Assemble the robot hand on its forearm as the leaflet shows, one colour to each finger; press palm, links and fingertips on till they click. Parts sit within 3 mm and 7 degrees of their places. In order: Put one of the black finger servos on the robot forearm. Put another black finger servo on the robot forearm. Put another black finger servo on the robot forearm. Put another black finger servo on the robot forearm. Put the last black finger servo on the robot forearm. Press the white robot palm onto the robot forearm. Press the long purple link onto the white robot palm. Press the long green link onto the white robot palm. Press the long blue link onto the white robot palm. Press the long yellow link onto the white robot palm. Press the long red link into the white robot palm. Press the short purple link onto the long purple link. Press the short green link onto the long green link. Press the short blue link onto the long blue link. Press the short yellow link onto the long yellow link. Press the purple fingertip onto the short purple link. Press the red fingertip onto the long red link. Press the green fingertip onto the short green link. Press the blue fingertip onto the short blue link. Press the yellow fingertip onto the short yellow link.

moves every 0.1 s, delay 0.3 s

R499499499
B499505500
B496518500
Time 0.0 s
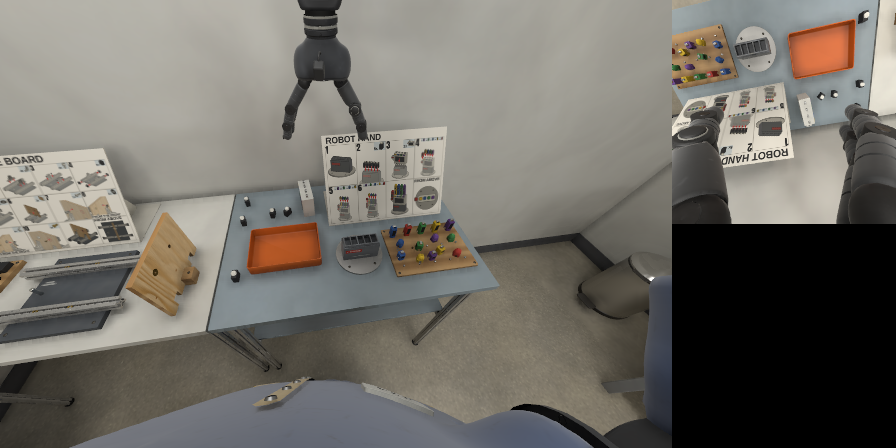C549 R494567382500600500400500509152t500408677i515590678m485590678e594476340

B492532500
B490539500
B491538500
B493529500
B496514500
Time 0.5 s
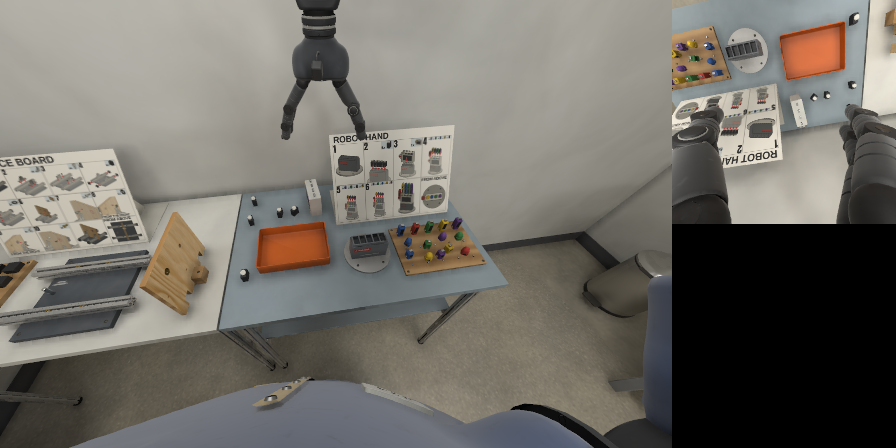C549 R493567382500600500400500509152t500408677i515590678m485590678e594476341

hold
hold
hold
hold
hold
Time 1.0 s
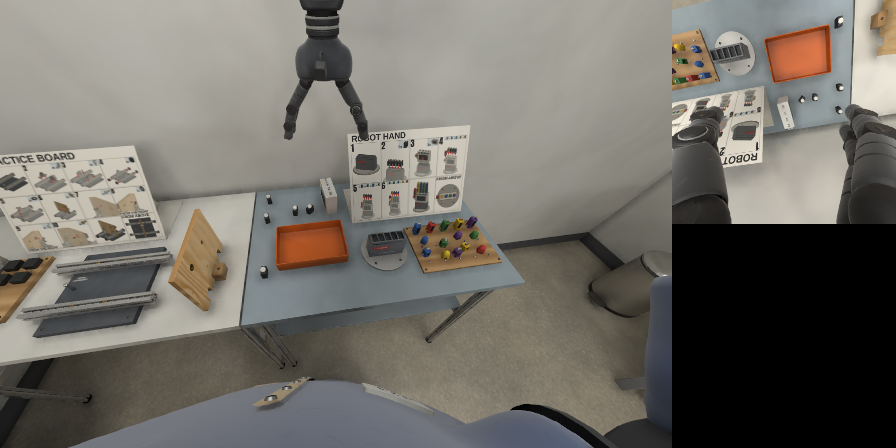C549 R495567383500600500400500509152t500408677i515590678m485590678e595476340

hold
hold
R499499499500499500500t500504500i500496500m500496500e499497498
R497499499501498500500t500512500i500488500m500488500e497493496
R495500500501497500500e497492495
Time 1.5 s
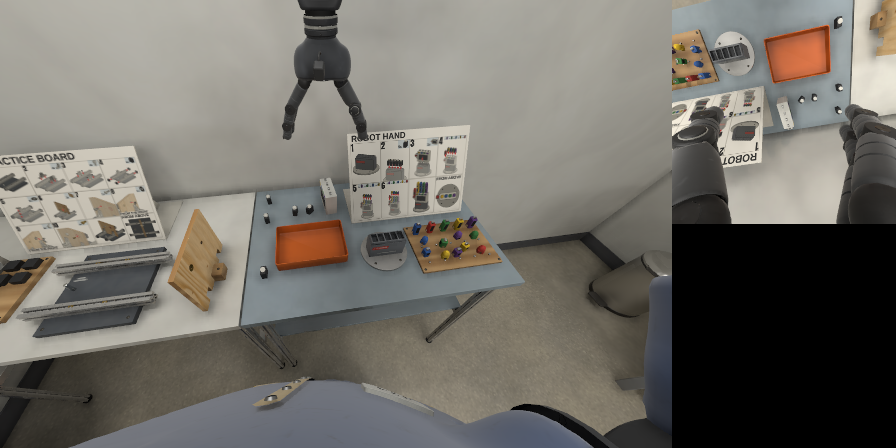C549 R494567382500600500400500509152t500408677i515590678m485590678e594476340

R495502500501496501500t500510499i500490499m500490499e498493495
R495504500502495501500t500508499i500490499m500490499e499494496
R495505501502494501500t500507500i500489500m500489500e499494496
R494507501502493501500t500506500i500488500m500488500e499495497
R493508501502492501500t500506500i500487500m500487500e499497498
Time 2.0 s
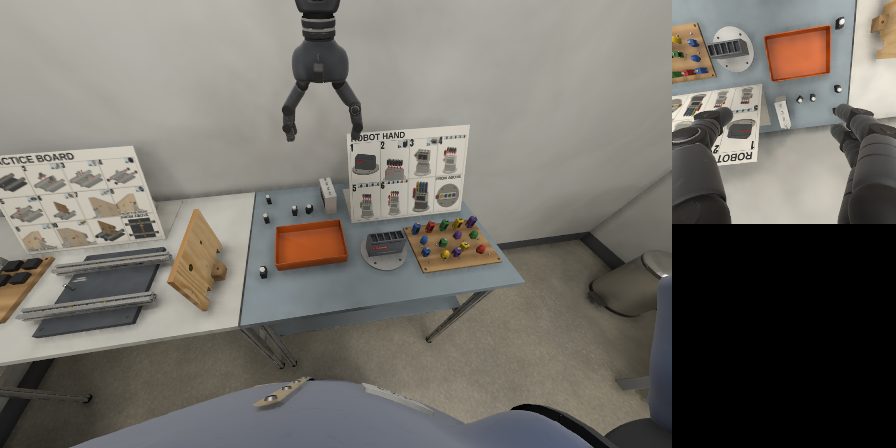C549 R493568383500600502400500504131t500422677i515576678m485576678e593472338

R493508501502492502500t500507500i500488500m500488500e500497498
R493508502503492502500t500508500i500488500m500488500e500498498
R494509502503492502500t500508500i500488500m500488500e501502501
R493511501502492502500t500509500i500488500m500488500
R492512502502493502500t500509500i500488500m500488500
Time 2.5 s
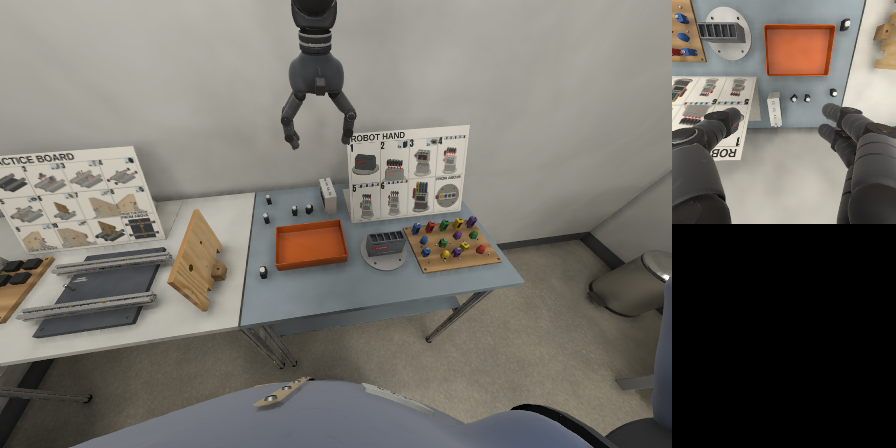C549 R490573384497600505401498489103t500433677i515558678m485558678e591469336

R492512503502493501500t500510500i500488500m500488500
R491513502502492501500t500510500i500488500m500488500
R491513502502492502500t500511500i500488500m500488500
R492514502502492502500t500512500i500489500m500489500
R492514503502492502500t500512500i500495500m500495500
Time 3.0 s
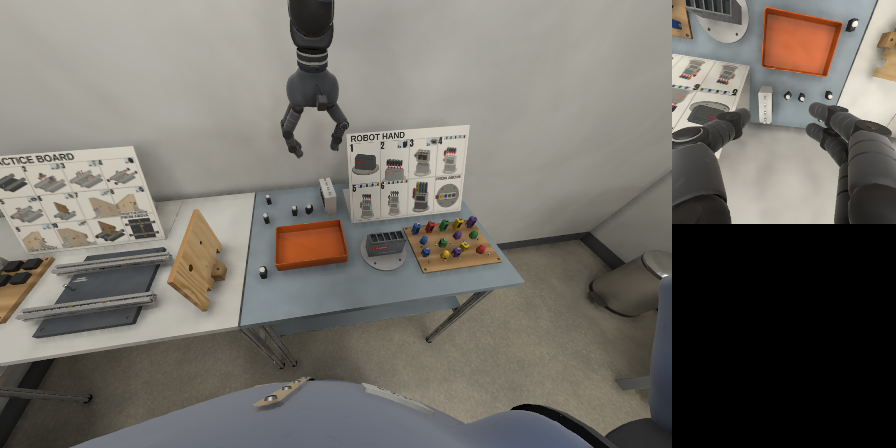C549 R486580386494599508404496473068t500448677i515538678m485538678e590472338

R491515503502492502500t500512500i500496500m500496500e500510507
R490515503502493502500t500512500e500510507
R490514503502493502500t500502500i500497500m500497500e501511508
R490515504502492503500t500505499i500494499m500494499e501512508
R491516503502492503500t500502500i500499500m500499500e501513508
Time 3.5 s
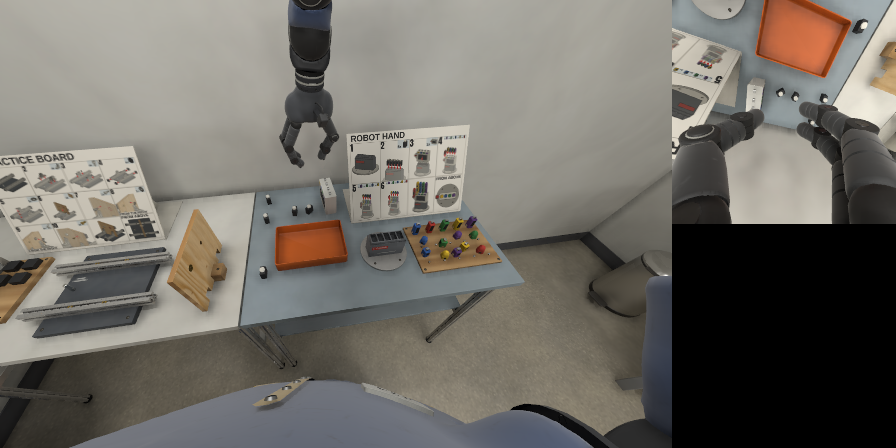C549 R482588388489599510409494460042t500464677i515528678m485528678e590476341

R491516503502492502500t500508498i500497499m500497499
R491515504502492502500t500502500i500503500m500503500
R490515503501492503500
R490516503501493503500i500503501m500503501
R491516504502493502500
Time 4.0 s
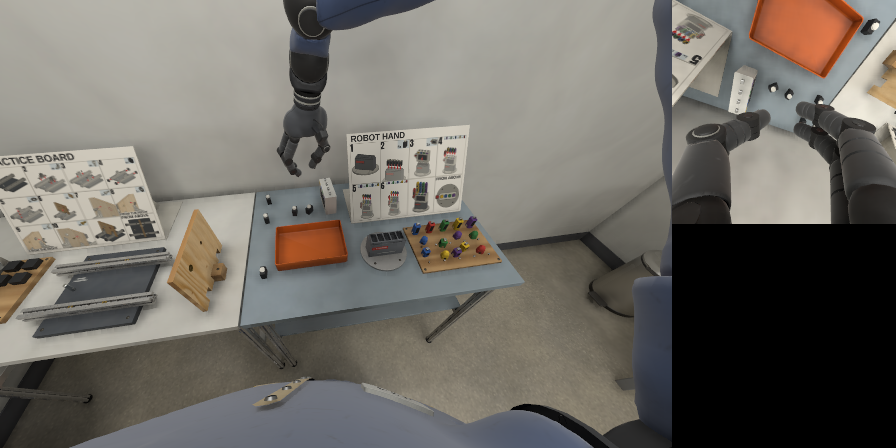C549 R477598391484598511416492446030t500472676i515524677m485524677e589481345

R491516503502492502500
R491515503501492503500
R492515503501492503500e500514507
R492516503501492502500e498512506
R491514503501492502500
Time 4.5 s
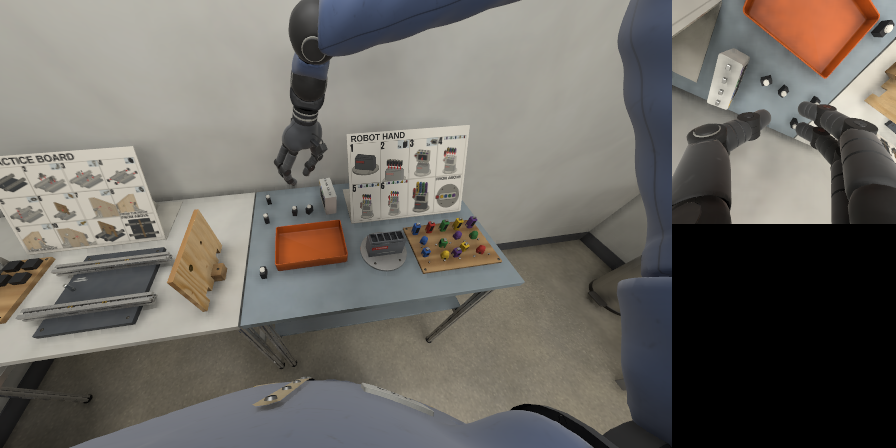C549 R471608393477597510427490433034t500471676i515527678m485527678e589490350

R491514503501492503500
R492514503501493503500
R493514503501493503500
R493512503501492502500
R493512502501492502500
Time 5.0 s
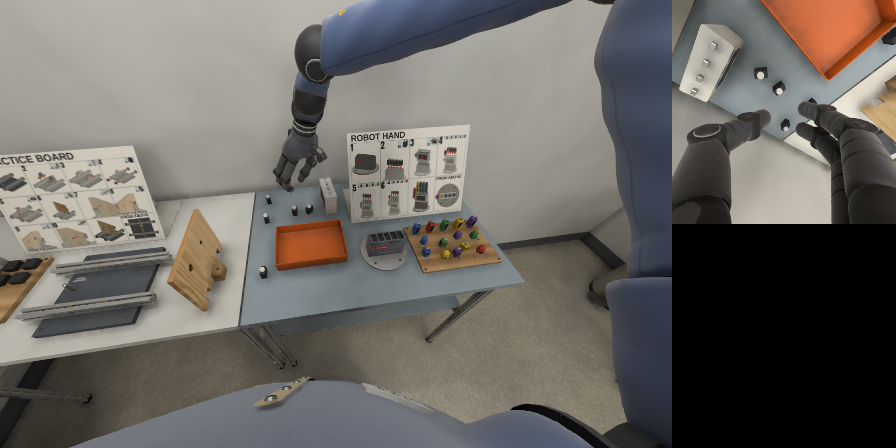C549 R467616396472596507438487422034t500471676i515527678m485527678e588497354

R492512502501492503500
R494511503501492503500e500511505
R494511502500493503500
R494511502500493502500
R495511502500493502500
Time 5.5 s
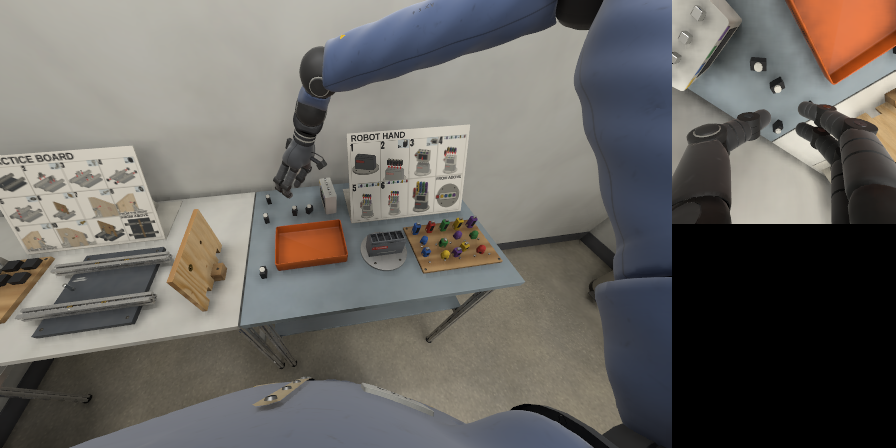C549 R464623397467594504450486414034t500471676i515527678m485527678e588502356

R495509502501494502500
R496508501501496502500
R497507500500497501500
R498506500500498501500
R498504500500498501500
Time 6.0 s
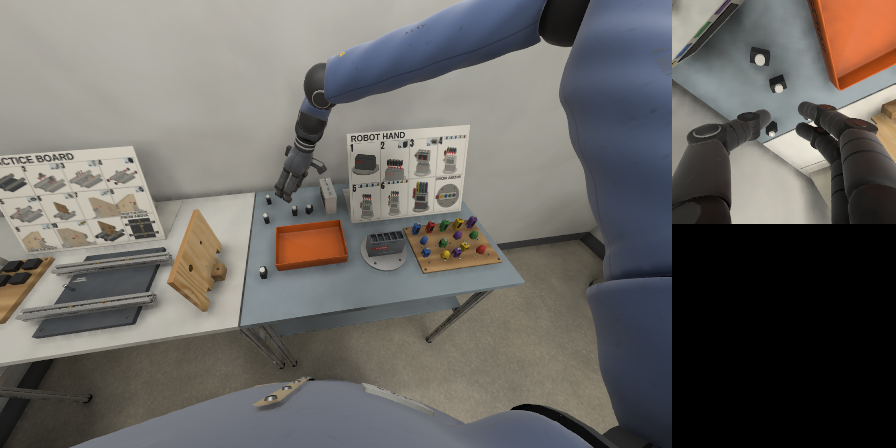C549 R461630399463593499463485409034t500471676i515527678m485527678e587508359

R499502500500499500500
hold
hold
hold
hold
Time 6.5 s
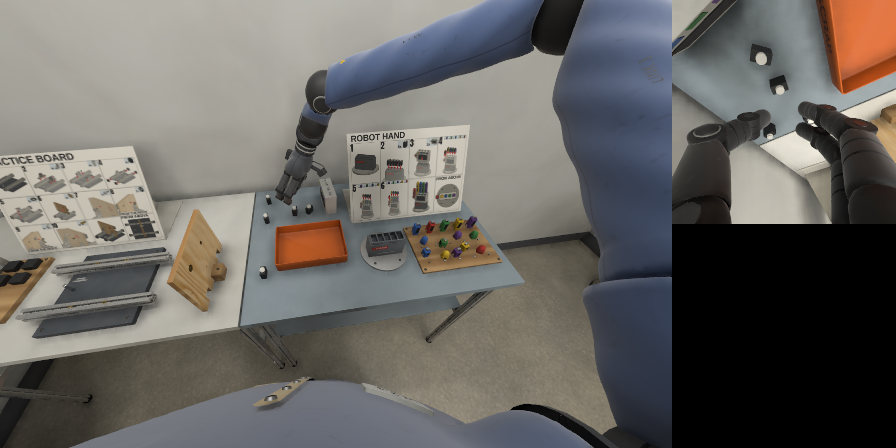C549 R461632399463593498465484408034t500471676i515527678m485527678e586510359

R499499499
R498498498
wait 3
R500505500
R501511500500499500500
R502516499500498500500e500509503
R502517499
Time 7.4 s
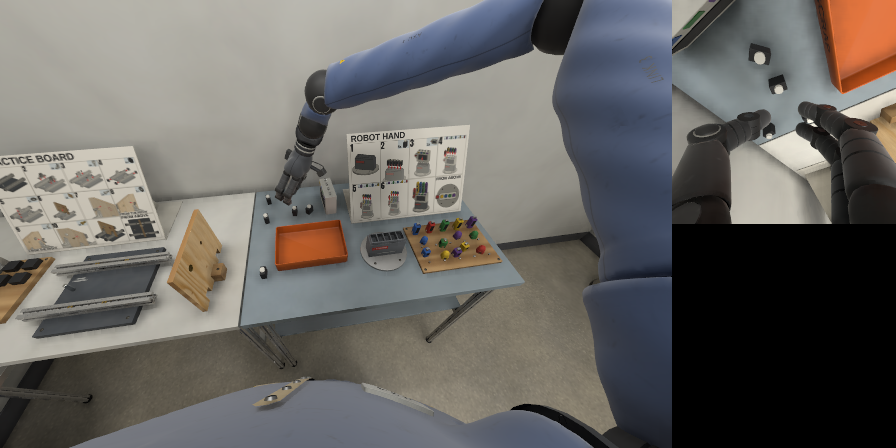C549 R460632399463593498465484408034t500471676i515527678m485527678e586510359

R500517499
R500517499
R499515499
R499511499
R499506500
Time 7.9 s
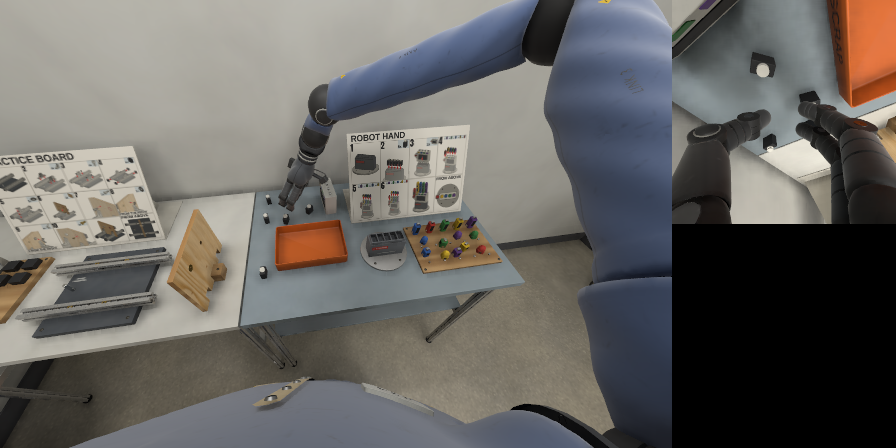C549 R462641399463593497467484407034t500471676i515527678m485527678e586514361

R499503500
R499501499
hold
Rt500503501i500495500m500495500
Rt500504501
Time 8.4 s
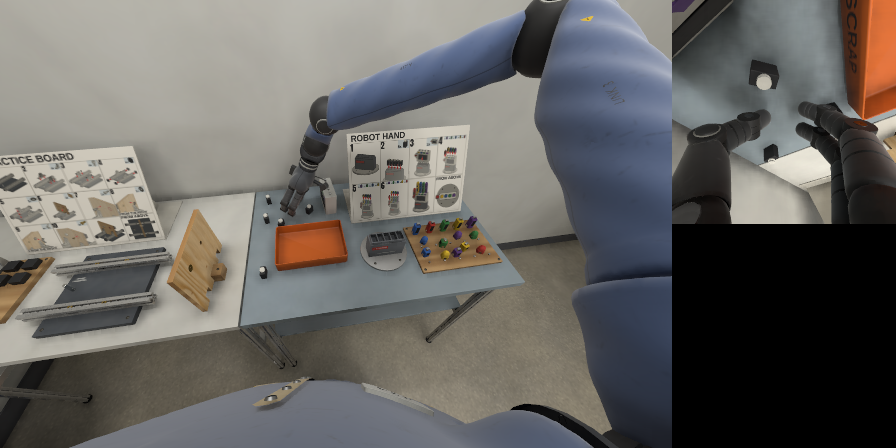C549 R462647399463593497467484407034t500471676i515527678m485527678e585519362

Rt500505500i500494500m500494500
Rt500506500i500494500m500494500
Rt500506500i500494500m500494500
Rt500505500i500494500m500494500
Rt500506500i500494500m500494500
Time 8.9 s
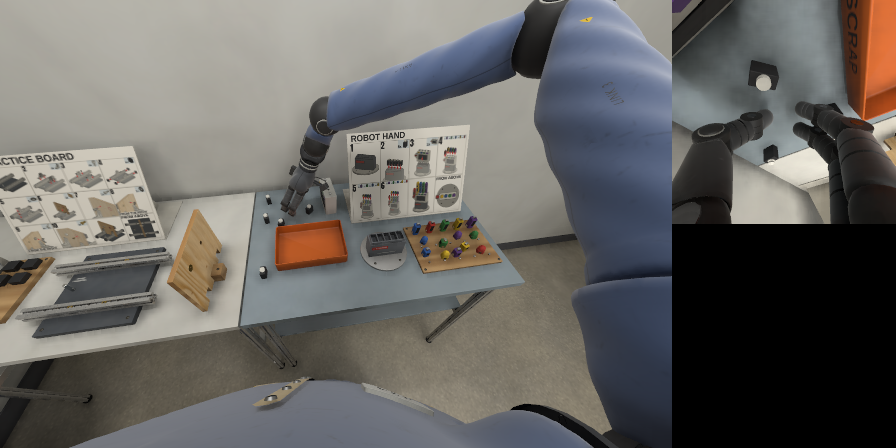C549 R462647399463593497467484407024t500476677i515522678m485522678e585519362

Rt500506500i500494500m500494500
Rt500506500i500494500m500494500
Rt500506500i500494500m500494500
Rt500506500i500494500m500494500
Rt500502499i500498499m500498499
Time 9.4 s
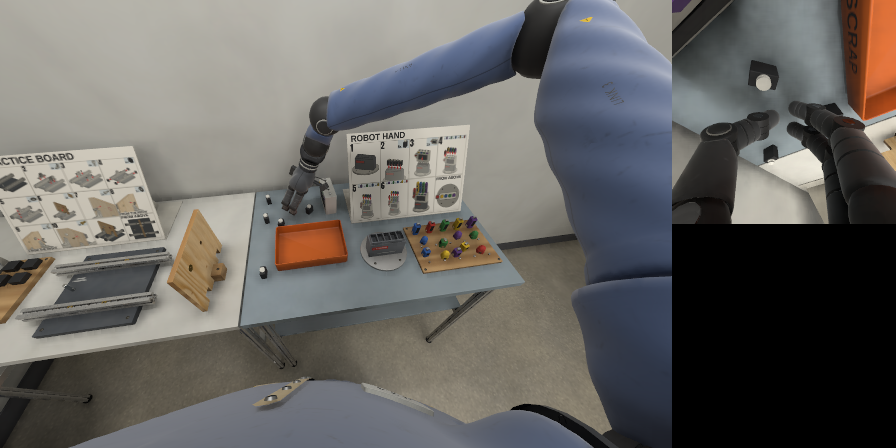C549 R462647399463593497467484407006t500485677i515513678m485513678e585519362

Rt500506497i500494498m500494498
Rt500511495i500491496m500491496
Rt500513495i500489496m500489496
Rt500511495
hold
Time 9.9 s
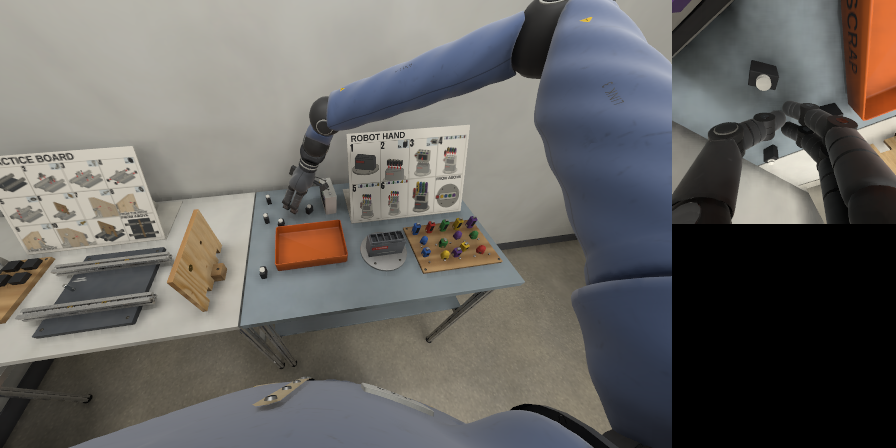C549 R462647399463593497467484407000t500492675i515506677m485506677e585519362

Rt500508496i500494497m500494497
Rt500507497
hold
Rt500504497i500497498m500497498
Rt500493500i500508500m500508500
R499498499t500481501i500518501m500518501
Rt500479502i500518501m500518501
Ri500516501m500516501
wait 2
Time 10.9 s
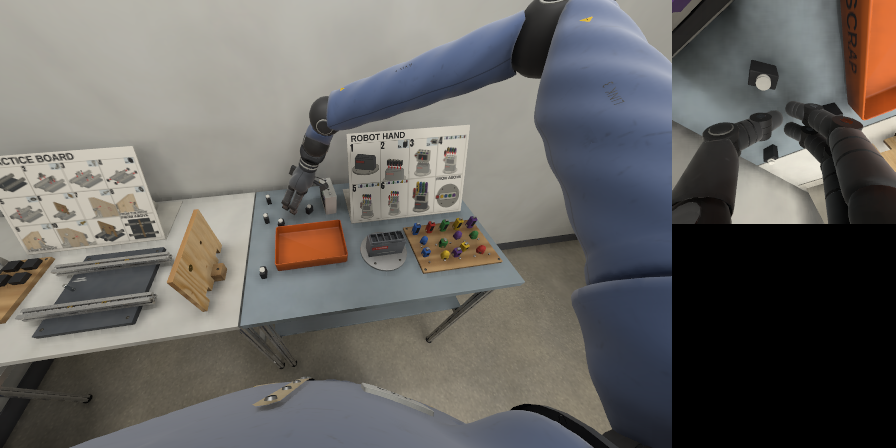C549 R462646399463593497467484407017t500478676i515518678m485518678e585519362

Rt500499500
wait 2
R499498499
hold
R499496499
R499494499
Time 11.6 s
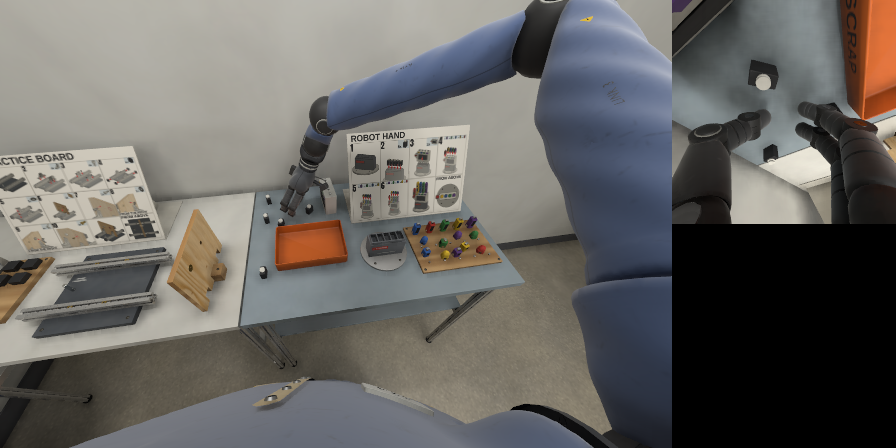C549 R462646399463593497467484407033t500471677i515527678m485527678e585519362

R499491500
R500488500
R500485499e501491497
R499484499e500490497
R499486499e500493498
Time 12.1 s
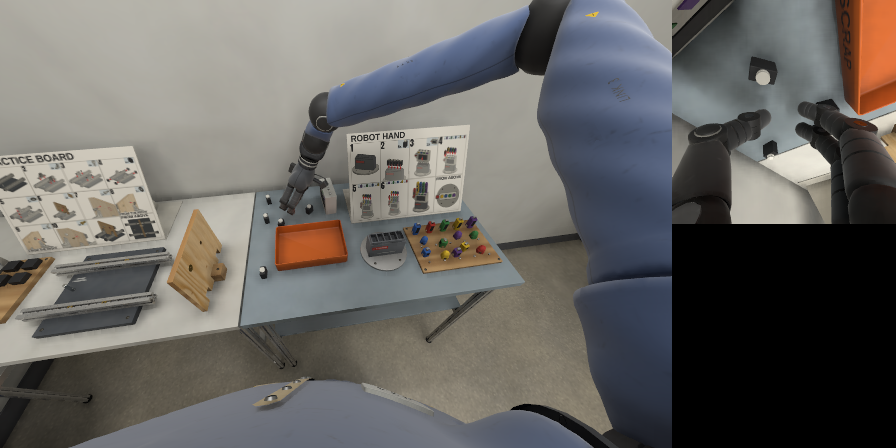C549 R461644399463593497467484407033t500471677i515527678m485527678e586517362

R499490499
R499494499
hold
hold
hold
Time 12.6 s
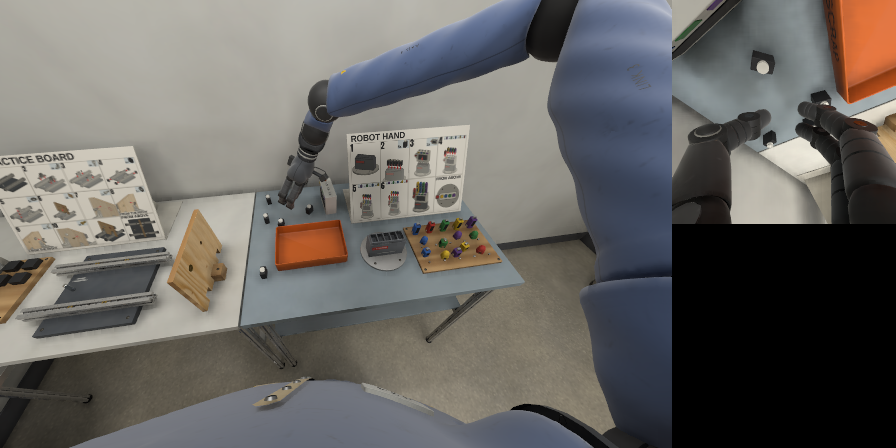C549 R462637399463593497467484407033t500471677i515527678m485527678e586512360

R498498498500504499500
R498498497500508498500
R497498496499512497500
R497499495499516496500t500505500i500496500m500496500
R496499494499518495500i500495500m500495500
R496499494498518495500t500505500i500495500m500495500e485498502
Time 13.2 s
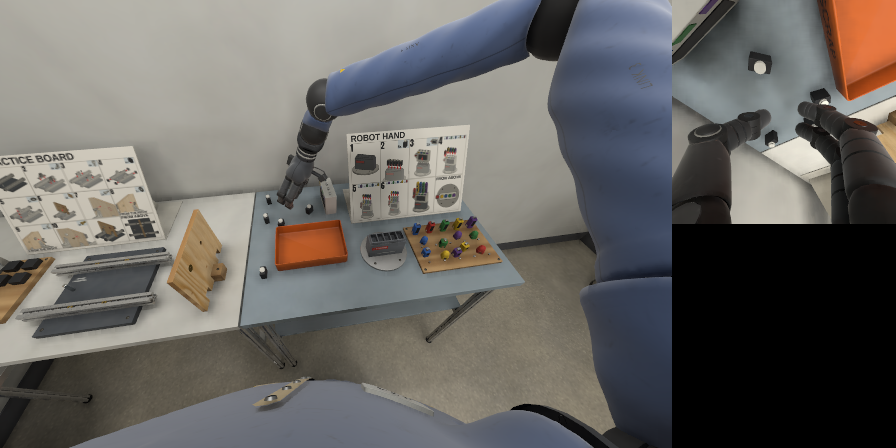C549 R461637398464593499461484409033t500471677i515527678m485527678e586512360

R496498494498517496500i500499500m500499500e487496501
R496498494498517496500t500506498i500496499m500496499
R496498493497518496500t500502499i500498499m500498499
R495498492496518496500t500506498i500495499m500495499
R495498493496518496500t500498501i500500501m500500501
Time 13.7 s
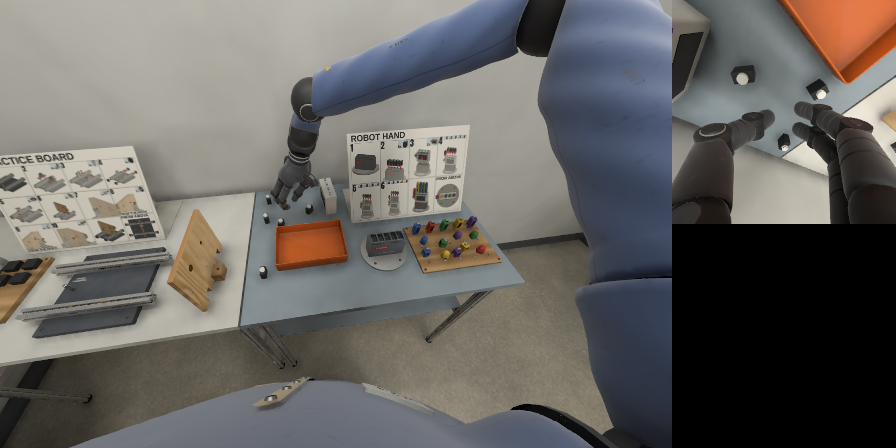C549 R460636396472596507433486427023t500477677i515522678m485522678e581510361

R495498493497517496500i500501501m500501501
R495498493497517497500e485501502
R495498493496518497500e486501502
R495498493496518497500
R495498492496517498500
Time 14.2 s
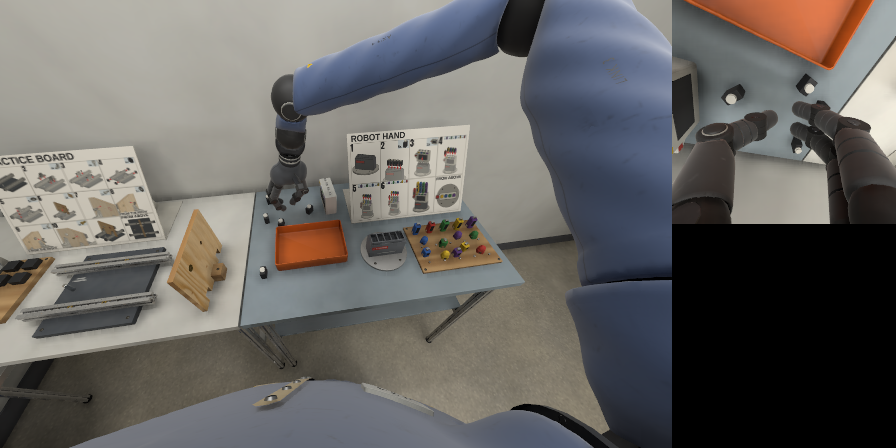C549 R459636393481598509412487455018t500479676i515520678m485520678e573511362

R496498493496517498500
R496499493495517498500
R495499493495518499500
R496499494496518499500e493507502
R496499494496517499500e494506502
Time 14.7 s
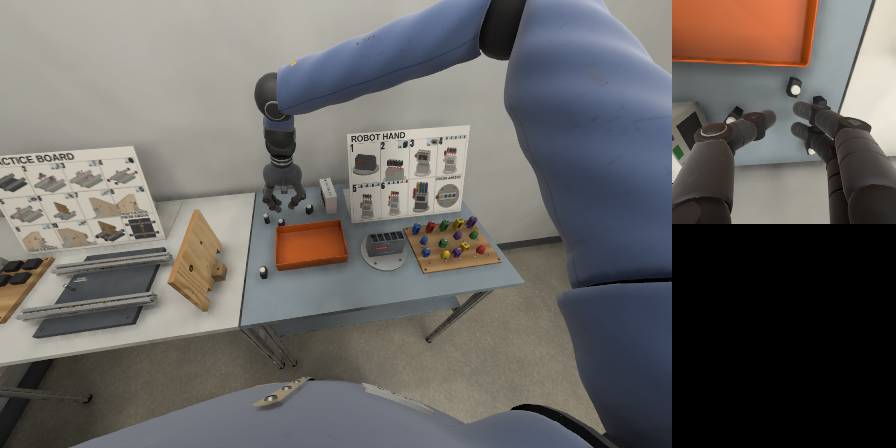C549 R457635389488599506401489492020t500478676i515521678m485521678e567513363

R496499494495517499500e496509503
R496500495495518500500e499511503
R497501495495518500500
R497501495496517501500
R497501496496516501500
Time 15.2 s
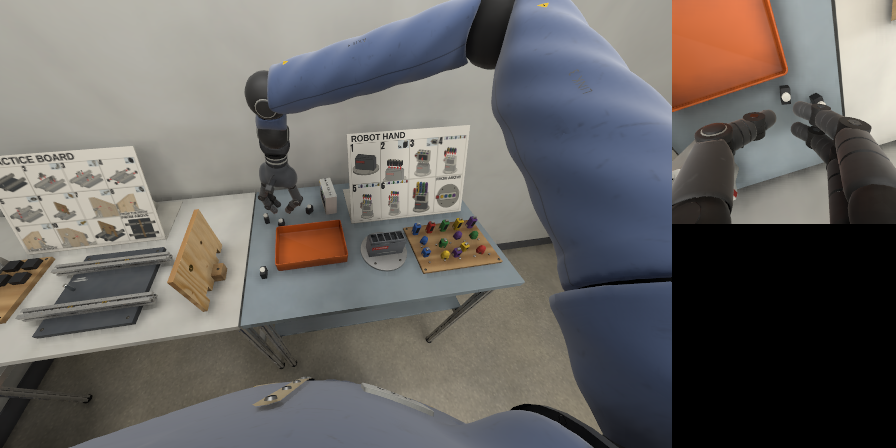C549 R455635386490600501404490527020t500478676i515521678m485521678e565517364

R498503497496514501500
R498505497498510501500
R498504497499505500500
hold
hold
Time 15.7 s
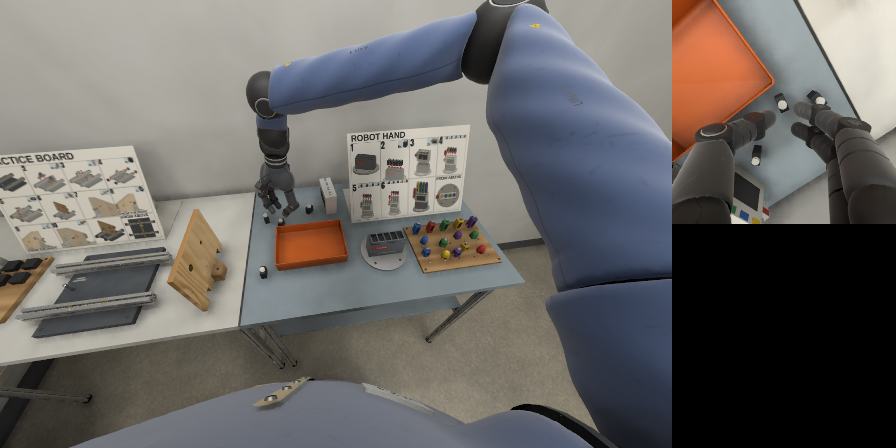C549 R454637384488599497417492555020t500478676i515521678m485521678e567524366

hold
R500504500
R500510500
R499514499
R499515499500501500500e500509502
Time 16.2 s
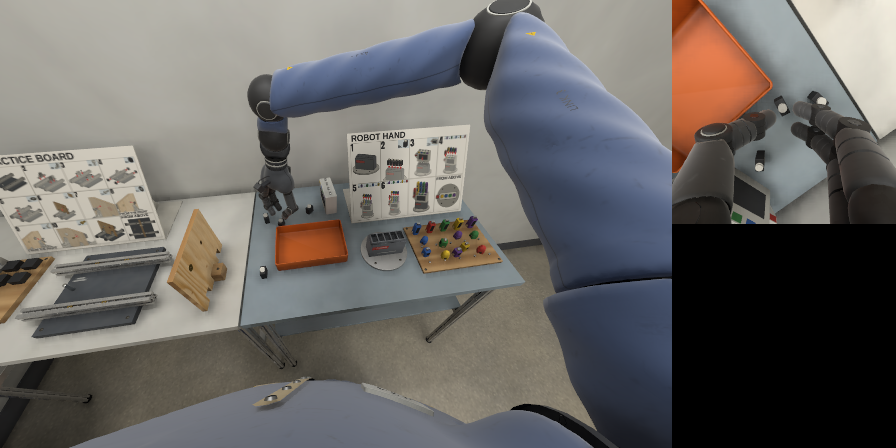C549 R454638383488599497418492557020t500478676i515521678m485521678e567525366

R500513499
R499510499
R499506499
R499503499
R499501499
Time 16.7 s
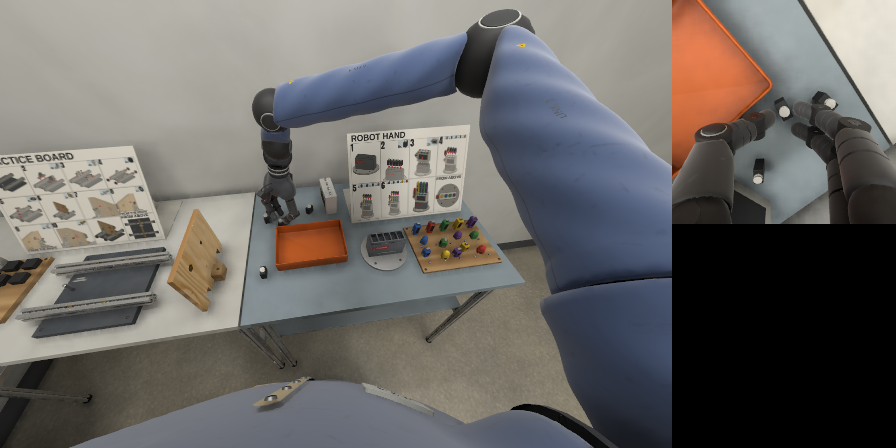C549 R454645384488599496419492558020t500478676i515521678m485521678e566528367

hold
Rt500504500i500496500m500496500
Rt500505500i500495500m500495500
Ri500495500m500495500
Rt500505500i500495500m500495500
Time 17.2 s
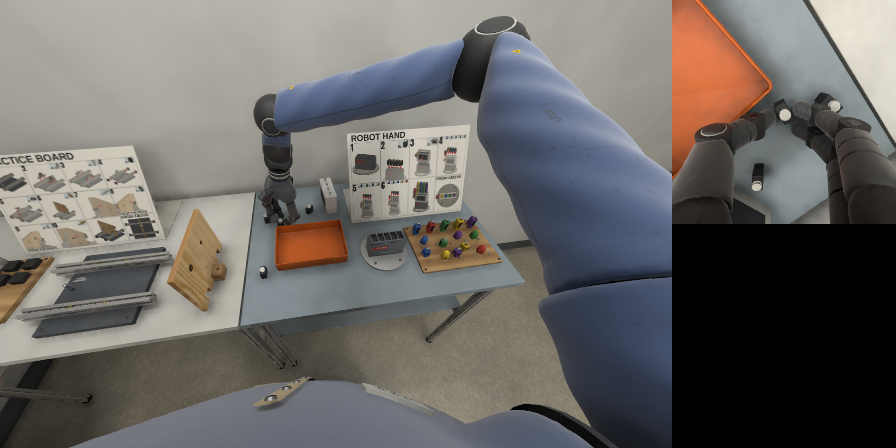C549 R454647384488599497419492558020t500478676i515521678m485521678e566530367

Rt500505500i500498500m500495500
Rt500499500i500500499m500495500
Rm500495500
Rm500495500
Rt500504499i500498499m500499499
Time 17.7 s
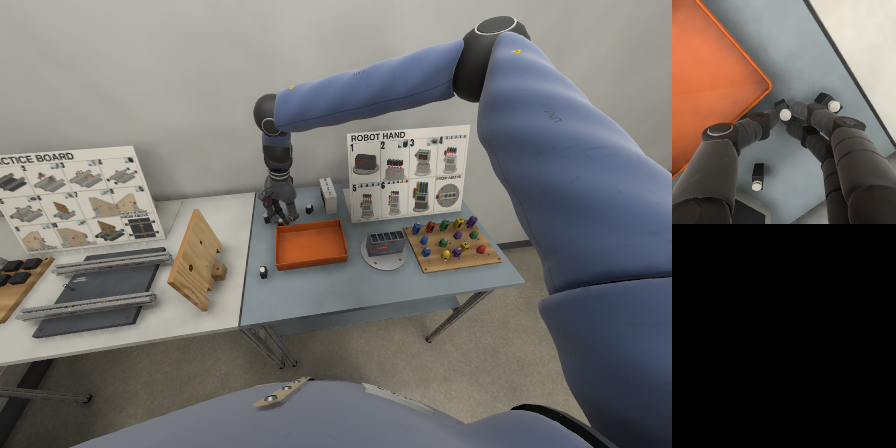C549 R454647384488599497419492558008t500484677i515517679m485512678e566530367

Rt500507498i500496499m500498498
Rt500510496i500493498m500496497
Ri500492498
Rt500507497
Ri500491497m500497499
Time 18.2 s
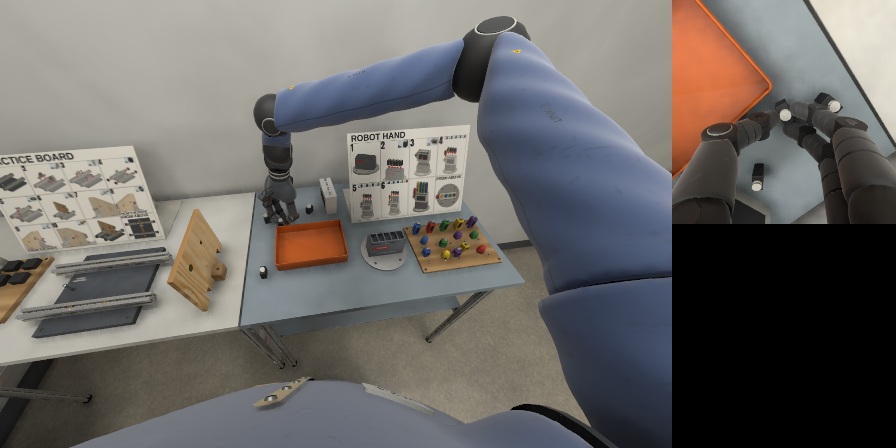C549 R454647384488599497419492558005t500485676i515517678m485509677e566530367

R499496499
R499492499
R499486500
R499482500
R500481499
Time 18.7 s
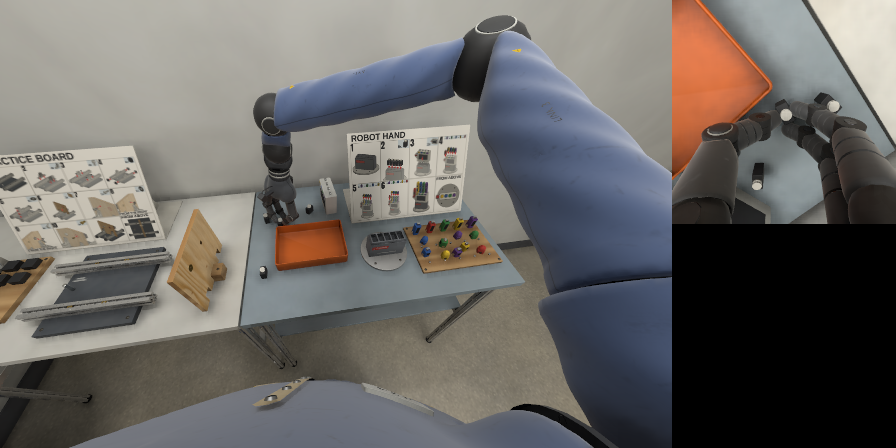C549 R454646383488599497419492558004t500486676i515516678m485507676e566529367

R500482499
R499486499
R499491499
hold
R499498500
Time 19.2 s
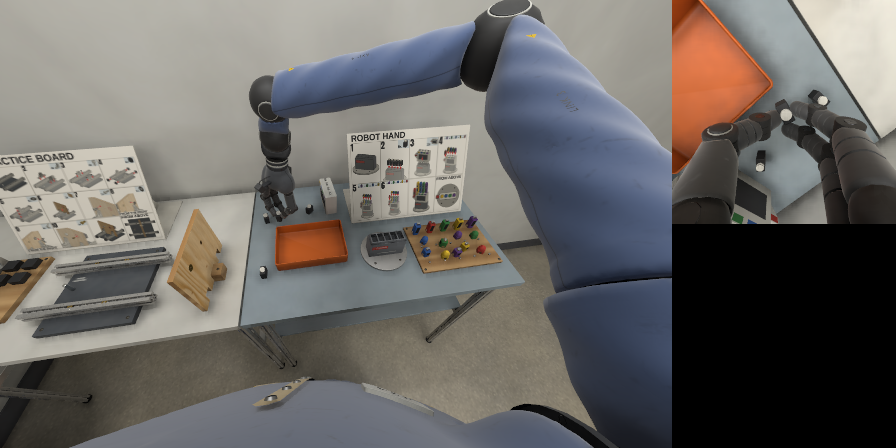C549 R454637384488599497419492558004t500486676i515516678m485507676e567524366

hold
hold
R500499502500497501500e501499500
R502501506500493501500i500490496m500499500e502499500
R505507513499490501500e502505501
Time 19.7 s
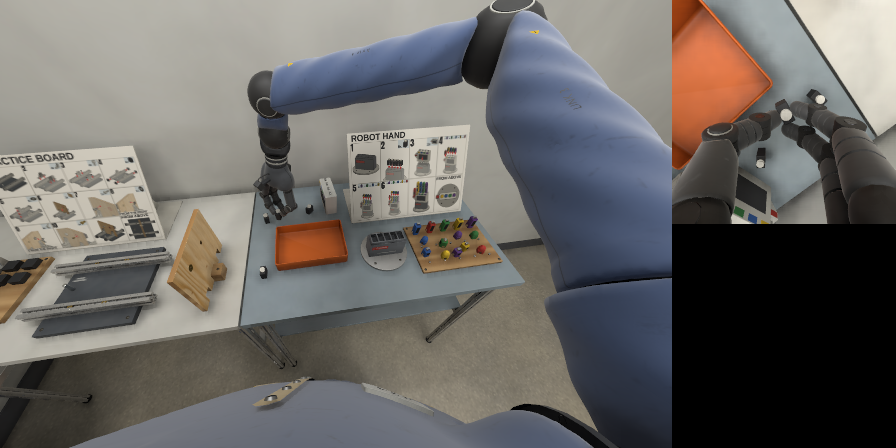C549 R454636384488599497419492558004t500486676i515516678m485507676e567524366

R507514519499488502500e501510502
R507515518500488502500e502507501
R506513513500490501500e501506501
R503509507500494501500
R501506503500497500500
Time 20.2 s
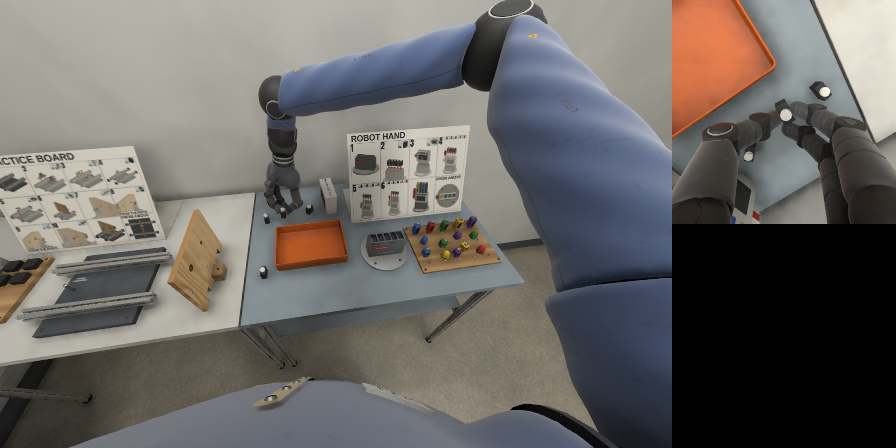C549 R457641391486599493409491541004t500486676i515516678m485508677e568525366

hold
hold
R499499499
hold
R499500499
